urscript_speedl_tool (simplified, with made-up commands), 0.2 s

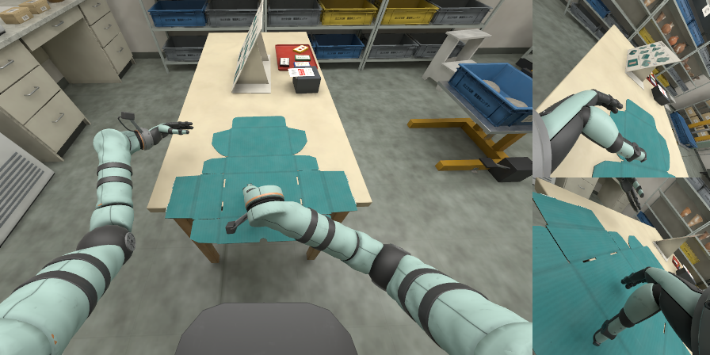R -40 524 277, 0 100 1, -29 -1 96, 81, tips 13 -11 103, 18 89 104, 3 90 105. L -255 436 517, 98 9 17, 19 -42 -89, 75, tips 12 4 104, 18 -83 106, 4 -83 105. Base. Head 0 45. Camera 1334, 0 81 59, 100 0 0

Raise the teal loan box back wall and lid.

right: speedl(in_tool([0.000, -0.002, -0.001, 0.00, 0.00, 0.00]), a=5)
right: rq_move(0)
right: set_thumb([0.000, 0.000, 0.000])
right: set_index([0.000, 0.000, 0.000])
right: set_middle([0.000, 0.000, 0.000])
left: speedl(in_tool([0.000, 0.000, 0.000, 0.01, 0.02, 0.00]), a=5)
left: rq_move(19)
left: set_thumb([0.000, 0.000, 0.000])
left: set_index([0.000, 0.000, 0.000])
left: set_middle([0.000, 0.000, 0.000])
set_base([0.000, 0.000, 0.00])
set_head([0.00, 0.00])
